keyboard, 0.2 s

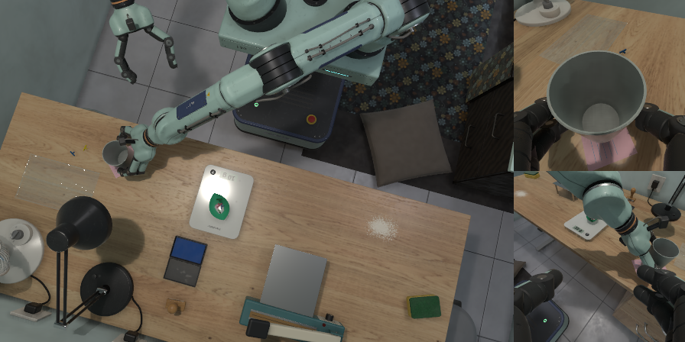R -298 1059 434, 24 67 -70, -94 0 -33, 99, tips 0 -62 177, 15 60 178, -15 60 178. L -429 1234 207, -70 69 -19, -26 0 97, 69, tips 0 47 176, 15 -45 178, -15 -45 178. Camera 1292, 1 99 13, 100 -1 0

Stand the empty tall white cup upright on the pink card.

L> d5 r5 w1 z10 thumb 0 7 0 index 0 -5 0 middle 0 -6 0
